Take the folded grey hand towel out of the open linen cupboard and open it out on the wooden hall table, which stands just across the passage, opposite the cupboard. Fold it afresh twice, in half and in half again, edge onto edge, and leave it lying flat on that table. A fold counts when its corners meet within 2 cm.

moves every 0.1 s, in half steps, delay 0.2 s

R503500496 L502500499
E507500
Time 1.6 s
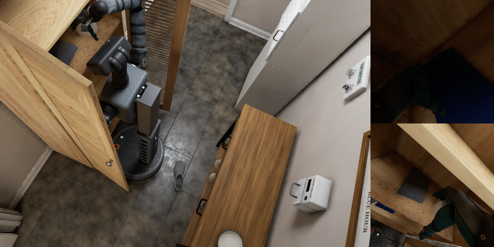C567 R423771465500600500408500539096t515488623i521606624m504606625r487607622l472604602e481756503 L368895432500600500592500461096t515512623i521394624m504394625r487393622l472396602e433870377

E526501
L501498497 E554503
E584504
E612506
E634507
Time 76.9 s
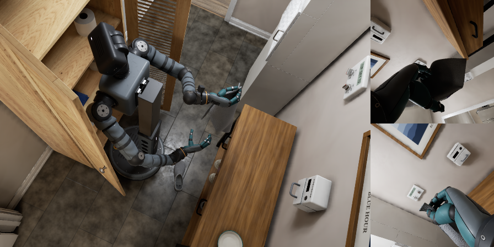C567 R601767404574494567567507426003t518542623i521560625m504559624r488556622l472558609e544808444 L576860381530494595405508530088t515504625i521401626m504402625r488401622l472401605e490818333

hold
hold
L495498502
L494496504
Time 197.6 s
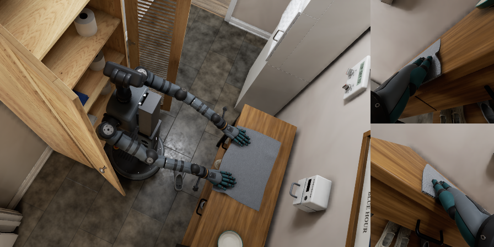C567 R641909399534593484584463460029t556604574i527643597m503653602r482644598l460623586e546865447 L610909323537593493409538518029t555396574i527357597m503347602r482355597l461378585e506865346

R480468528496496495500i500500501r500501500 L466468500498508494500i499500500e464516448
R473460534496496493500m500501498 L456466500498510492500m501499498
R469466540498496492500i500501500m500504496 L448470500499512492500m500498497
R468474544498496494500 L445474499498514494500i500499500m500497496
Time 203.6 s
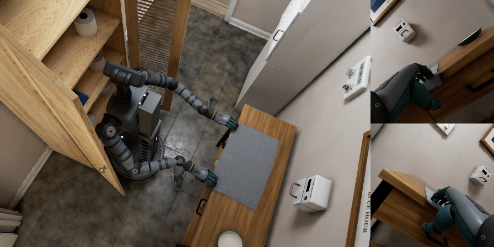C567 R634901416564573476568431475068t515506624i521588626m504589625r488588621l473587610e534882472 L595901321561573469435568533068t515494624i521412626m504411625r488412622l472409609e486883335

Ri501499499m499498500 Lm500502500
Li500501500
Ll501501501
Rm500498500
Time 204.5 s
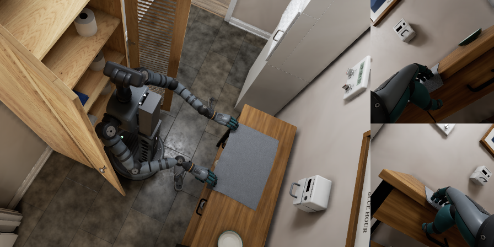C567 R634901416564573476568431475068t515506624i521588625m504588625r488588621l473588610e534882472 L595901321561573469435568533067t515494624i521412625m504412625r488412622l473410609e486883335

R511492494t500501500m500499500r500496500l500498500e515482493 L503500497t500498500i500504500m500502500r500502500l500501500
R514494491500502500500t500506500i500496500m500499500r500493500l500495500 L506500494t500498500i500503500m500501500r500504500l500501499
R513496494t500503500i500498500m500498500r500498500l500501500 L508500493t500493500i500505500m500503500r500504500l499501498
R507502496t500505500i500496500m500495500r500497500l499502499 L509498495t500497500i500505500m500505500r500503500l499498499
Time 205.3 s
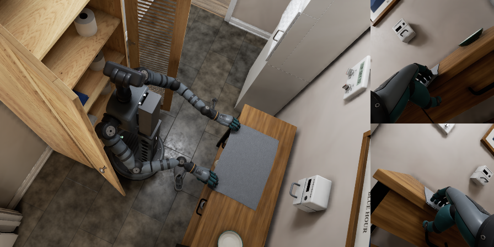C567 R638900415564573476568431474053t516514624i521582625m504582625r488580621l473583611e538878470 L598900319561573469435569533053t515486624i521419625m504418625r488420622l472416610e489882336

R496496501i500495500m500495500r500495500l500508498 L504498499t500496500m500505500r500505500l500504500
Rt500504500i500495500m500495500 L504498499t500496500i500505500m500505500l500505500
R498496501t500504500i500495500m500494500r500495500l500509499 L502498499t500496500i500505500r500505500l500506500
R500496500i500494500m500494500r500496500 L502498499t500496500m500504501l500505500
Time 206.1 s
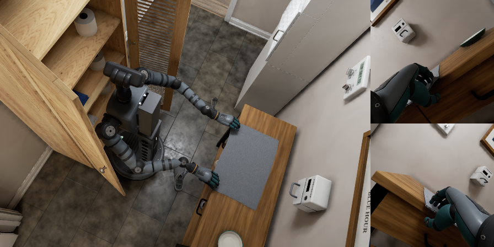C567 R638899415564573476568431474038t515521624i521574626m504575626r488572621l472590609e539877471 L600899318561573469435568533037t515478624i521427625m504426625r488428622l472426609e490880336

Rt500505499i500495499m500497499r500497500l500489500 L498502501t500496499i500502500m500501500r500503500l500503500
Rt500497501i500499500m500499500r500499500l500487500 Lt500492498i499505499m500503499
R500500500t500502501i500495500m500495500l500499500 L499500498t500499500i500502500m500503500r500502500l500501500
R506498498501498502500t500501501i500495500r500499500l500498500 L499500496t500500501i500504500m500505500r500502500l500501500
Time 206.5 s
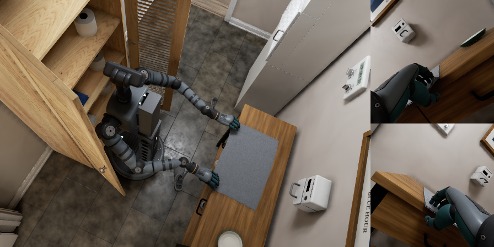C567 R638899414564573476568431474034t515524624i521573626m504574625r488569622l473581609e539877471 L600899318561573469435568533034t515475624i521427625m504426625r487429622l472428609e491880336

R506496498t500504500i500494500m500495500r500497500l500496500 L499498496503500501500t499501501r500503500l500503500
R504496499t500504500i500494500m500495500r500496500l500490500 L501496497t500498501i500504500m500505500r500504500l500504500
R504496499t500505500i500494500m500495500r500495500l500489500 L503494497501500502500t500496500i500505500m500505500r500505500l500505500
R505494496t500505500i500494500m500495500r500496500l500495500 L503494497i500506500m500506500r500505500l500504500
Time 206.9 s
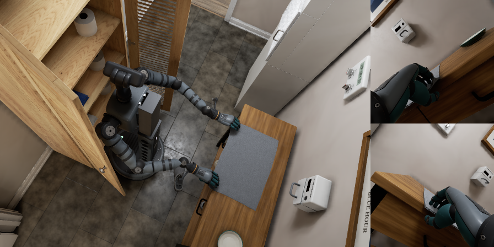C567 R639898414564573476569432475028t515526625i521569626m504570625r488567622l472576609e540876470 L600898318561573470435568533029t515473624i521430625m504429625r488432622l472431609e491880336

R505492496t500505500i500494500m500495500r500495500l500495500 L501492497t500496500m500505500r500505500l501505500
R505490496t500505500i500494500m500495500r500496500l500494500 L502488499t500496500i500505500m500505500r500505500l501504500
R504488499t500505500i500494500m500495500r500495500 L502488499i500505500m500506500r500505500l500505500
R502486499t500505500i500495500m500495500r500496500l500494500 L502486499t500496500i500505500m500505500r500505500l500504500
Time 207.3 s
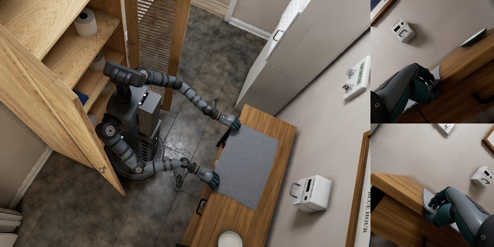C567 R641897414564573477569432475016t515532625i521562626m504563625r488562622l472567609e541874469 L601897317560574470434567533019t515469624i521435625m504435626r488438622l472436609e492878336

R501488497t500506500i500493500m500495500r500495500l500494500 L501488497t500496500i500505500m500505500r500506500l500505500
R501490497t500501500i500493500m500495500r500495500l500494500 L501490497t500496500i500505500m500506500r500506500l500505500
R501492497i500492499m500494500r500495500l501494500 Lt500496500i500505500m500506500r500506500l500505500
Ri500492498m500494500r500495500l501494500 L500498500t500501500i500506500m500506500r500506499l500505500
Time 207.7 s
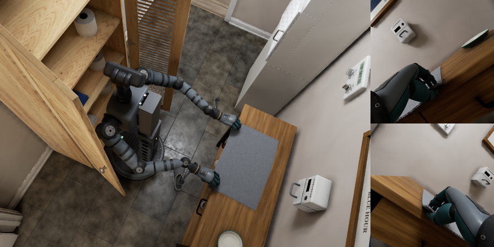C567 R642895413564574477569432475007t515534626i521556626m504557626r488556622l472559610e542873469 L602895317560574470434567533009t515465625i521441626m504441626r488444622l472442609e493877336

R499496498m500494500r500495500l501494500 L500498500i500506500m500506500r500506499l500505500
R497494499m500494500r500495500l500494500 L500496500i500506500m500506500l500505500
R498488501t500510497m501499499r500496500 L498490501i500506498m500506499
R496480501t500515496i499494498m501499499 L494480502t500492498m500502498r500501500
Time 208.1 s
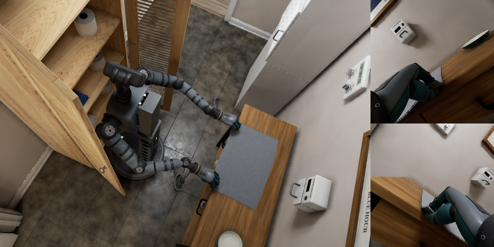C567 R642894413564574477569432475002t515532626i521550625m504549626r487549622l472551610e542872469 L602894317560574470434567533003t515467625i521448626m504449626r487452621l472449609e493877336

R494482502t501515496i499493497m501499498 L492482501t501484496i499506498m501503498
Rt501515496i499492497m500498499 Lt502477493i499508497m501504498
Rt501515496 L497498499i499509496
R497498499t501516495i499490496m500497498 Lt501479493m500504498
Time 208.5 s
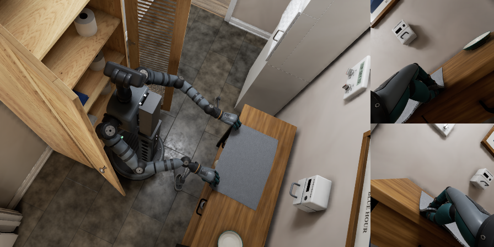C567 R642891413564573476569432475000t516536625i521550626m504550625r487547622l472548610e543871470 L602891317560574470434567533000t516466625i521450625m504451625r487453621l472451609e493876334

Rt501517494 Lt501479493
Rt501518494i498489496m500496498
Rt500519493i498488495
R496498501t501520493m500495498 L496498499
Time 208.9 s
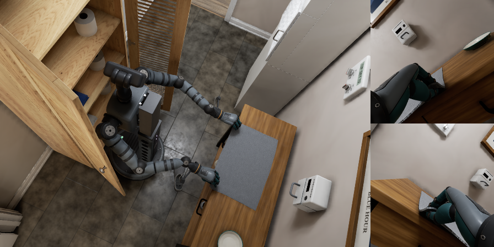C567 R642891413564573477569432475000t516537625i522551626m504550625r488547622l472548610e543871470 L602891317560574470434567533000t516463625i523448626m504451625r487453621l472451609e493876335

R490478503499502498500 L492478501499500496500
R485452505499502496500 L486450502496500495500
R482428508498500494500 L481426506496502495500
R480414509498500494500 L479416507498504494500
R478408509498500494500 L479412507498504494500
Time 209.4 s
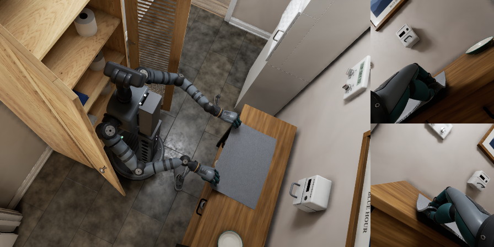C567 R639879414566571475567430475000t516538625i523550626m503550625r488547622l472548610e543868475 L599879318563571468437570532000t516463625i523448626m504451625r487453621l472451609e492874332

R477410507498500494500 L477410507496504495500
R481414506498500494500 L479412507496504493500
R483418506498500494500 L483418506496506495500
R487432504499500496500 L487432504
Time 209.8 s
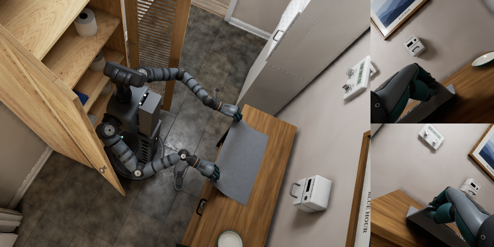C567 R635862416568568474564427476000t516538625i523550626m503550625r488547622l472548610e544860480 L596862320565568465441574532000t516463625i523448626m504451625r487453621l472451609e493869329

R490448503e505488496 L490448503
R492470502e504498492 L494470500
R496488499 L496488499
hold
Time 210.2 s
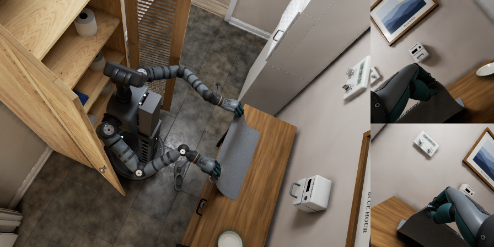C567 R634850417569567474563426476000t516538625i523550626m503550625r488547622l472548610e545857481 L594850320565567463442574533000t516463625i523448626m504451625r487453621l472451609e495864328

hold
hold
hold
hold
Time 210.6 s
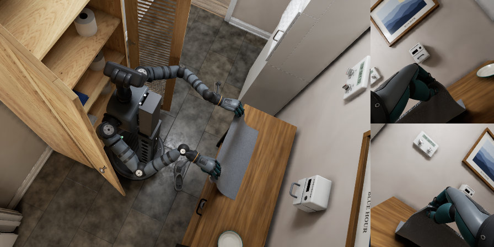C567 R634850416569567474563426476000t516538625i523550626m503550625r488547622l472548610e545857481 L594850320565567463442574533000t516463625i523448626m504451625r487453621l472451609e495864328

hold
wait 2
R489496506500502500500 L488498502501502497500
R483492512 L480494502501504497500
R479492513499502498500 L476494504500504500500
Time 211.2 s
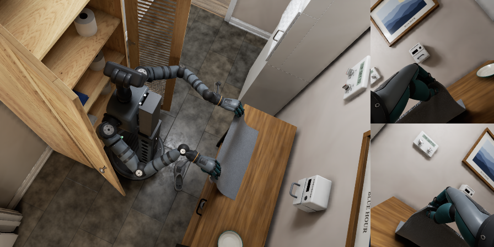C567 R633850417569567473563426476000t516538625i523550626m503550625r488547622l472548610e545857482 L593850321565567463442575533000t516463625i523448626m504451625r487453621l472451609e495864328

R481496513i497488495 L478498503500506500500
R488506508 L485506501
R497518503 L496516499
R502534499 L501536496
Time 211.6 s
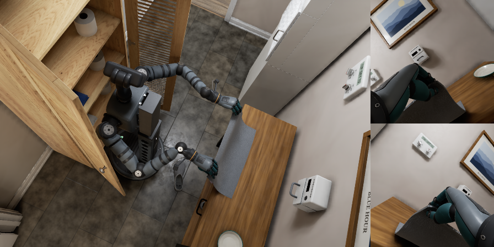C567 R630850419569566472562425476000t516538625i523550626m503550625r488547622l472548610e543857485 L589850322564566461444575535000t516463625i523448626m504451625r487453621l472451609e494866327

R504550499m501494498 L503552495
R509558495501500502500 L506558494501498502500
R515560493503500503500t501520492 L514558491501496504500
R526550489504500505500 L524550484501492504500
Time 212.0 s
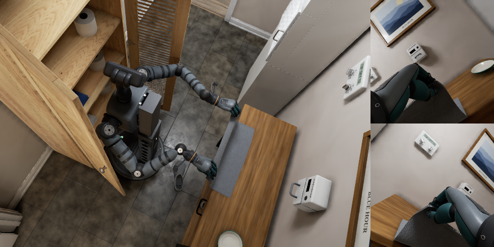C567 R632861419569567472563426475000t516538625i523550626m504550626r488547622l472548610e542861485 L591861321564567462443574535000t516463625i523448626m504451625r487453621l472451609e492870328

R537538486 L536540480501486504500
R544528481501500504500 L543530476501484504500
R546524481501500504500 L544524475501480504500
R546526481501500504500 L544526475501478504500
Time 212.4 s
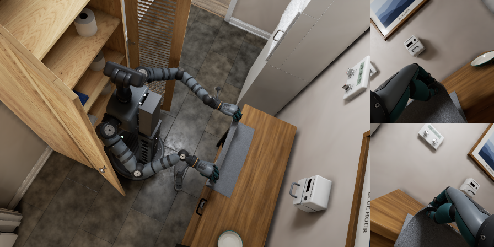C567 R639869416567570473565428474000t516538625i523550626m504549626r488547622l472548610e544863478 L599869318565569468438572531000t516463625i523448626m504451625r487453621l472451609e492870329

R546530481503500503500 L544532475501480504500
R543536482503500503500 L541536478503482503500
R539542485501498504500 L537542479501484504500
R532542488501498504500e504504429 L528542483501488504500e530486528
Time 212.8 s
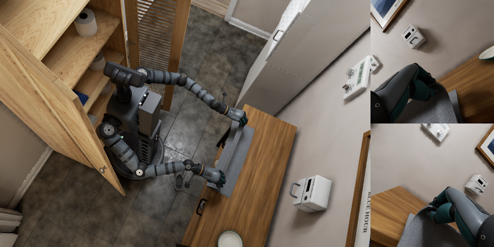C567 R651877411564573474567431473000t516538625i523550626m504549626r488547622l472548610e547862466 L610878313566572480431569521000t515463625i523448626m504451625r487453621l472451609e496865330

R522538491503500503500e501508430 L521538487501490504500e528494535
R513536496e498504442 L511532490501492502500m501506497e525498532
R508528498m501495497e497500451 L506526492e519496527
R502516499 L501516496e513494519
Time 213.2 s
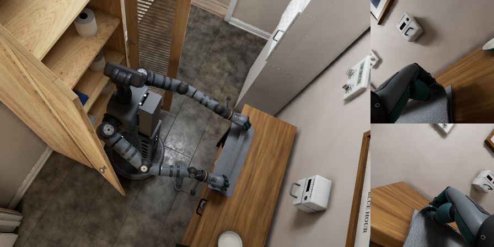C567 R656885409562574475569433473000t516538625i523550626m504549626r488547622l472548610e548863453 L615886311566574485428567517000t515463625i523448626m504450626r487453622l472451609e501864335

R496506501 Le508496510
L494502500
hold
hold
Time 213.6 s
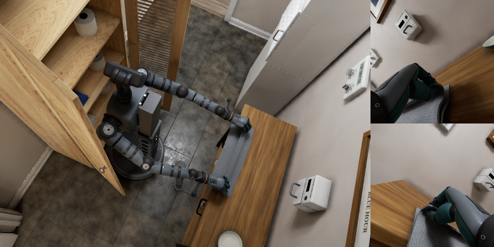C567 R656887408562574475569433473000t516538625i523550626m504550626r488547622l472548610e547863450 L616887310566574485428567517000t515463625i523448626m504450626r487453622l472451609e502864337

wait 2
R494488502 L493492498498498501500
R493476504 L493482498e501494497
R493472504 L493476498e500498500
R493476504 L492478501e501496497
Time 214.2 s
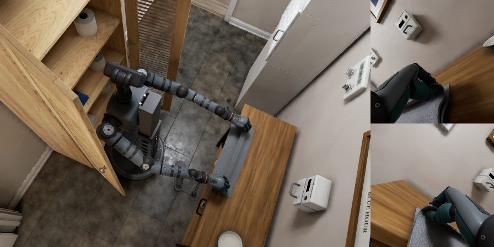C567 R656885408562574475569433473000t516538625i523550626m504550626r488547622l472548610e547863451 L616885310566574485428567516000t515463625i523448626m504450626r487453622l472451609e502864337

R495484504 Le501494497
L493494498
hold
hold
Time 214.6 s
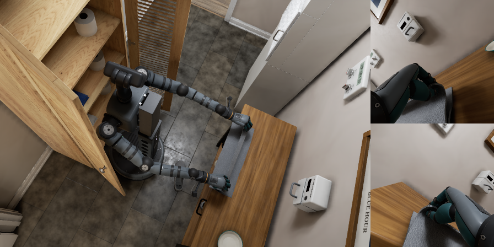C567 R656882408562574475569433473000t516538625i523550626m504550626r488547622l472548610e548862452 L616882311566574486428567516000t515463625i523448626m504450626r487453622l472451609e501864336

hold
Rl500501500 Lm500506497
Rt500512495i498495498m500501499r499506501l499505500 Lt501489496i498505498m500500499r500494501l499495501
Rt499495499i499513502m499515501r499514501l498516501 Lt500504499i499488501m500488500r500487501l498486501
Rt499483500i499519501m500521501r499524501l499524501 Lt500517500i499481500m500478500r499477500l500475500
Rt500480500i499521500m500523500r500524500l501523500 Lt500520500i499477499m500481499r500475501
Ri499513498m500513499r501514499l502514499 L495498504500498500500m500486499r500484499
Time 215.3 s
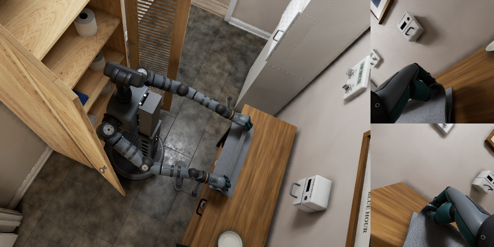C567 R656882409562574476569433473005t515537624i522555627m504557626r487556623l471558610e548862452 L615882310566574485428567516005t515463624i522444626m504444626r487444622l471442610e501864336

Rt500493500i499509499m500506499r501507499l502507498 Lt500507499i499493499m500493499l501493499
Rr501502499 L495498504500500500500t500501500m500497500
Ri500503500
Rl500501500
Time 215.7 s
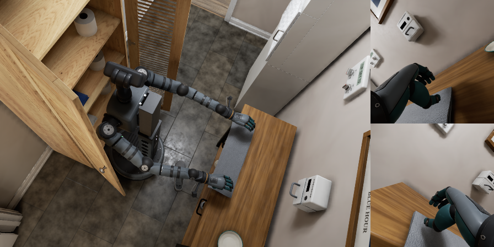C567 R656882409562574476569433473041t515518625i521573625m504575625r487575622l473577609e548862452 L615882310565574486427567515042t515482624i521425625m504425625r487425622l472424609e501864336

L496498501
hold
hold
hold
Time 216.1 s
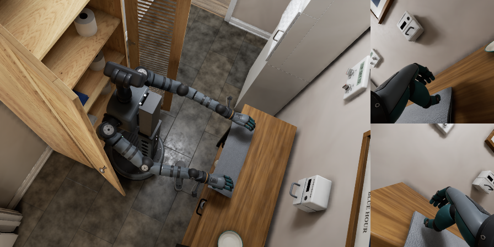C567 R656882409562574476569433473042t515518625i521575625m504575625r488576622l473578609e548862452 L615882310565574486427567516042t515482625i521425625m504425625r487425621l472422609e501863336

hold
hold
R492498501 L493500504
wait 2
L494498502
hold
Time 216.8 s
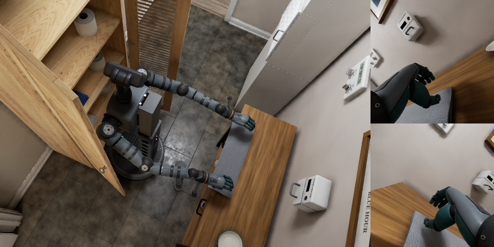C567 R656882409562574476569433473042t515518625i521575625m504575625r488576622l473578609e548863453 L615882310565574486427567516042t515482625i521425625m504425625r487425621l472422609e501864336

R492498501498500501500t500499500i500502500m500502500r500502500l500501500 L495498504t500497500i500501500m500502500r500502500l500503500
R473498509497500499500t500498500l500502500 L492498513500502500500t500496499m500501500
R452496520498500494500m500502500 L487494519500504500500t501491499i500503500m500502500
R438500529498498492500t500497500i500503500m500503500r500503500l500503500e471552566 L483494520500506500500t500497500i500504500m500504500r500503500l500503500
R431506533494498489500e463550569 L480494517500508500500t500502500i500501500m500501500
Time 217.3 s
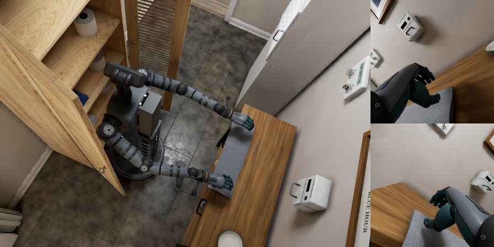C567 R651881411564573475568431473045t515517625i521577625m504577625r488577622l473580609e545869460 L614882312565574485427567517036t515477624i521426625m504426625r487427621l472425609e500867336

R428518532494498487500t500496500i500504500m500504500r500504500l500504500e455550563 L480498515500508500500t500498500i500502500m500501500r500505500l500505500
R433530528496498487500e453546549 L480500515500508500500t500499500m500502500r500502500l501503500e494516506
R446542522496498489500t500496500i500503500m500504500r500504500l500503500e458540533 L480502515500510500500t500497500i500504500m500505500r500505500l501505500e495514504
R461554515497500490500i500502500l500502500e464534518 L480504515500510500500t500497500i500504500r500504500l500504500e495514504
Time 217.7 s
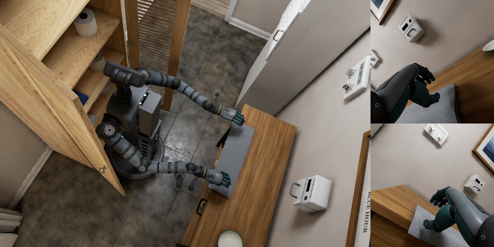C567 R637884418570566473562425477052t515513625i521581625m504581625r488581622l473583609e535880474 L610881316564574481429567521032t515475624i521429625m504429625r487431621l472429609e498872337

R479556507498500492500e476526504 L483504512500508500500t500497500i500509500m500505500r500505500l500505500e495510504
R494552500i500501500e488518489 L485504507500506500500t500497500i500504500m500505500r500505500l500504500e497506503
R499536496e497510484 L489502504500504500500t500497500i500504500l500503500e498504501
R499516498e501504489 Lt500497500i500503500m500504500
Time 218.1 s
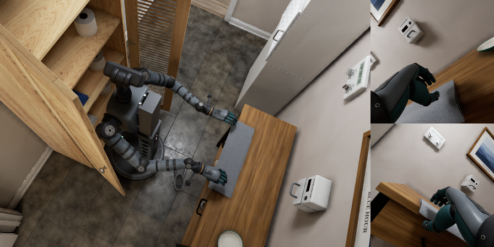C567 R632897420574561472558421479057t515511625i521582625m504583625r488584622l472585609e529886476 L607882318563574476430567526021t515472624i521436625m504436625r487437621l473435609e496875338

Re503500495 Lt500496500
L497500499t500498500i500501500m500501500
Lt500492498i500504499m500502499
Lt500499500i500501500m500501500
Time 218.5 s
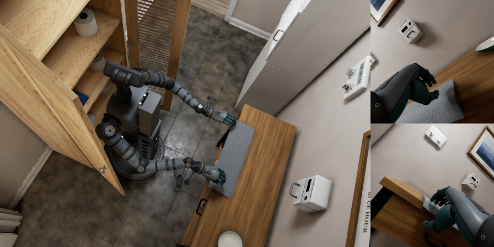C567 R632898420574561472558421479057t515511625i521583625m504583625r488584622l472585609e529887475 L607882319562575476430567526015t516469624i521439625m504439625r487438621l472436609e496875338

Lt500494498i500503499m500502499
R500496500 L499500498t499503501i500498501m500499501
hold
R500498500
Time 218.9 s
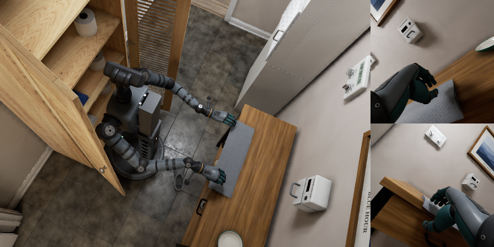C567 R632898420574561472558421479057t515511625i521583625m504583625r488584622l472585609e529887475 L607882318562575476430567526009t516464623i521441625m504440625r487438621l472436609e496875338

hold
hold
R510500497t500502500i500498500m500497500r500497500l500497500 L496504501t500498500i500503500m500503500r500503500l500503500
R519502494t500503500m500499500r500495500l500495500 L496512501501500497500t500497499i500503499m500501499r500505500l500506500e499498498
R522500491501502502500t501509499i500495500m500498500r500495500 L496518499t501491498i500506498m500503499e497500497
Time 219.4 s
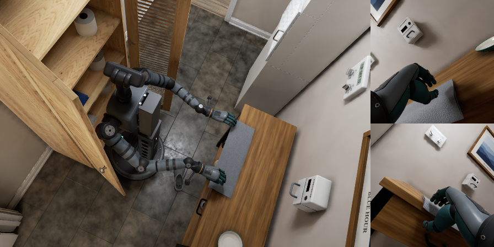C567 R633898420574561472558421479057t515511625i521583625m504583625r488584622l472585609e530886474 L607882318562574476430567526014t515468624i521439626m504439626r487438621l472436609e496875338

R522498491t500503500m500496500l500497500e523482480 L493518498t500497500i500505500m500505500r500503500e497500497
R518496492t500504500i500495500m500495500r500496500l500497500e522482482 L492518502m500504501r500505500l500505500e497502499
R514494491t500503500i500495500m500495500r500495500l500495500e518486484 L494516502t500500502i500503501m500504501r500505500l500505500e499500498
R510492492t500504500i500495500m500495500r500495500l500495500 L496516501t500498501i500505500m500505500r500505500e502498499
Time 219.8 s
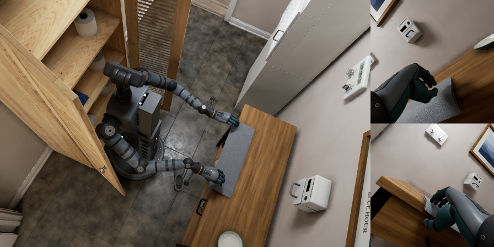C567 R639898418573562472558422478047t515517624i521578625m504580626r488579622l472580609e534883470 L606886318563574477431567526004t515462623i521444625m504443625r487443621l472442609e495876337

R507490496503500501500t500504500i500495500m500495500r500495500l500495500 L496512499t500496500m500505499e502498499
R505488496t500504500i500495500m500495500r500495500l500496500 L496512499t500494500
R506488498t500505500i500495500m500494500r500495500l500495500e515482499 L497512499t500494498i500504498
R504488499t500506500i500495500m500494500r500495500l500496500e515480501 L497510499t501488496i500507497m500503499l500501500
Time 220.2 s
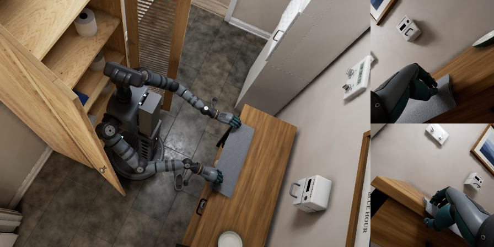C567 R641897417573563472559422477039t515519625i521572625m504574626r488572622l472574609e536881469 L606889319563574477431567526000t515461625i521448626m504449625r487448622l472446609e494876336

R502488499501500502500i500494500m500494500r500495500l500495500 L498508501i500508497m500503499r500504500l500503500
R499490498t500502499m500493499r500496500l500496500 L498506501t502485494i499510496m500504498l500504500e504494499
R497490499i500494500m500493499r500495500l500495500 L498504501t502484493i499511496m500504498
R497492499i500494499m500493499r500496500l500495500 L497502499t502484494
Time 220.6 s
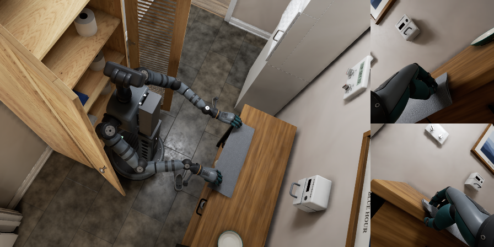C567 R642895416572564472559423477034t515520625i521568626m504570626r488566622l472569609e539877471 L606892319563574477431567526000t515457624i522449626m504450625r487450622l472448609e494876336

Ri500493499m500493499r500495500l500495500 Lt502485494
R496498501501500502500t500503500i500493499m500493499r500495500l500495500
R496500501m500492499r500495500l500495500
Ri500494500m500497499r500495500l501495500
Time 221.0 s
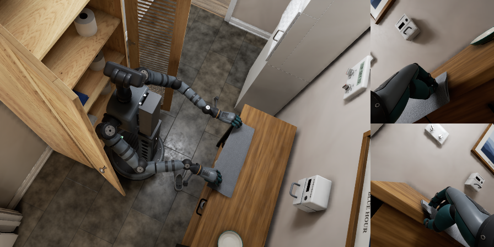C567 R642894416572564472560423477034t515516625i521563626m504566626r488561622l472563609e539876471 L606892319563574477431567526000t515456623i523449626m503451624r487453622l472451609e494876336

Ri500493500r500494500l501495500
Ri500493499r500494500l500495500
Ri500491499r500494499l500495500
Ri500490498r500493499l500495500
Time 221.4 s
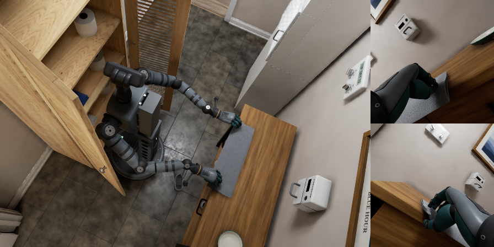C567 R642894416571564473560424477033t515514625i521559627m504564626r487555622l472556609e539876471 L606892319563574477431567526000t515456623i523449626m503451624r487453622l472451609e494876336

Rr500493499l500495500 L497500499
Rt500509499m500498499r500499499l500498500
Rt501516498i499493498m500497499l500502500
Rt501523496i499490496m500495498
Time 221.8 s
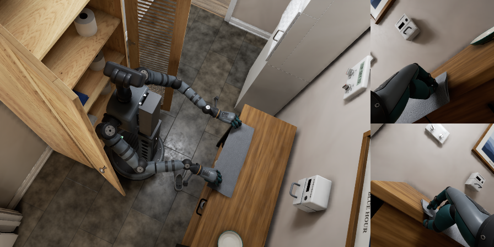C567 R642894416571564473560424477030t515514625i522553626m504563626r487550623l472551609e539876471 L606892319563574477431567526000t515456623i523449626m503451624r487453622l472451609e494876336

Rt501526495i498488495m501493498r501499500l500502500
R497498499i499488495r501497500l500499500
R497496499m501490496
R497492499t501509498i500495498m500495499r500496500l500497500
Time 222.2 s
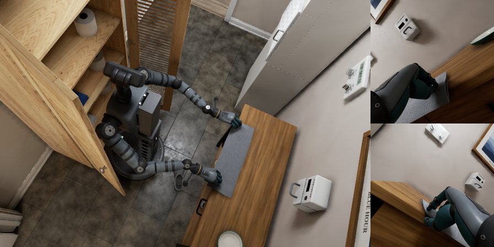C567 R642894416571565473560424477008t516530623i520545623m504561625r487552622l472553609e539876471 L606892319563574477431567526000t514455623i523449626m503451624r487453622l472451609e494876336

R496490499l501497500
Rm500497500
R498496501t501510497i498493497m500496499
Rm500496499
